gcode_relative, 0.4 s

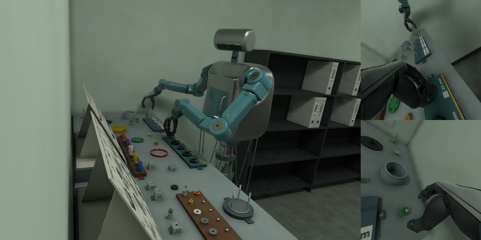R 336 -645 82, 0 0 -100, 72 -70 0, 62, tips 16 8 124, 24 85 125, 7 85 125. L 345 -107 55, 0 0 -100, -26 96 0, 37, tips 15 -19 124, 24 -70 125, 6 -71 125. Base. Camera 869 1180 514, -40 -88 -26, -92 39 10

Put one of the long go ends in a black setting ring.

T1 G91 G1 X5.4 Y7.9 Z-39.6 A0.0 B0.0 C0.0 S44.5
T1 M100 (thumb) -0.9 6.0 0.0
T1 M100 (index) 0.0 -6.8 0.0
T1 M100 (middle) 0.0 -6.8 0.0
T2 G91 G1 X-1.7 Y-1.8 Z-20.4 A0.0 B0.0 C0.0 S21.5
